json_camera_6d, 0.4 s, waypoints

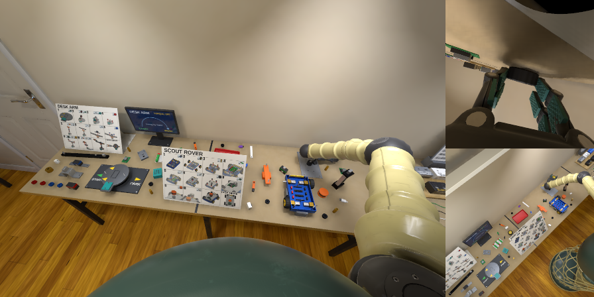R 717 41 1136, 93 10 36, -18 -72 67, 54. Base. Camera 1673, 0 -67 -74
{"arm": {"position": [0.717, 0.041, 1.136], "rotation": [-0.333, 0.681, 0.653, -0.179, -0.725, 0.665], "gripper": 0.054}, "base": [0.000, 0.000, 0.000]}

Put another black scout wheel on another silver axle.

{"arm": {"position": [0.718, 0.025, 1.117], "rotation": [-0.332, 0.682, 0.652, -0.177, -0.724, 0.667], "gripper": 0.045}, "base": [0.000, 0.000, 0.000]}
